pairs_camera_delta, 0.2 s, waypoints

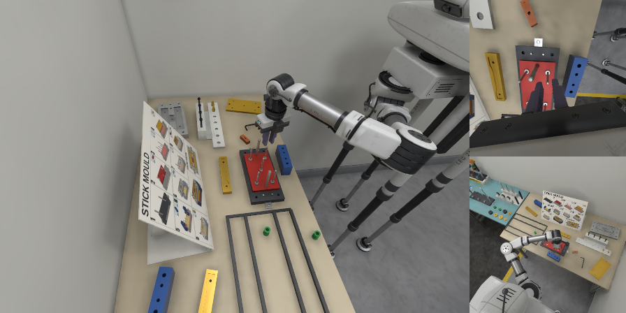R 124 -58 845, -5 67 74, 90 -29 33, 18. Base. Camera 1564, 5 -67 -74

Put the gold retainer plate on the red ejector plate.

position x=-7 y=-48 z=+16 rotation rx=+0.3 ry=-4.4 rz=-4.8 grip=+40 | base forward=+0 left=+0 turn_left=+0.0
